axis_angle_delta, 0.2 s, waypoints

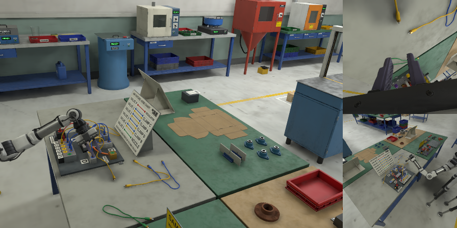R 801 175 162, 38 -51 -77, 91 8 40, 26. Base. Camera 650 -1138 1003, 35 83 -43, 93 -36 5

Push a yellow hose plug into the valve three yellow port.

position: 0.7 -0.7 -1.3; rotation: -0.61 0.74 -0.28 8.9; gripper: 3.1
base: 0.0 0.0 0.0
